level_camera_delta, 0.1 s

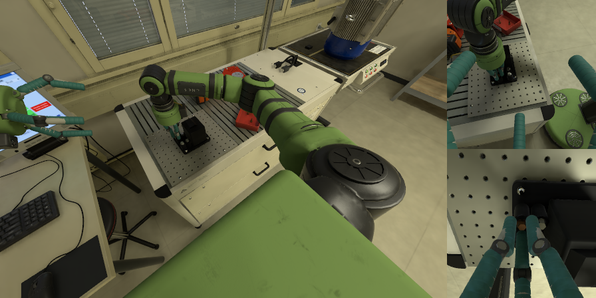R -188 461 382, 0 100 0, 32 0 95, 14. L -284 217 235, 81 43 40, 57 -39 -72, 102. Camera 522, 0 83 56, 100 0 0

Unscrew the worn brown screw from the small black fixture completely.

R500500500500487500486
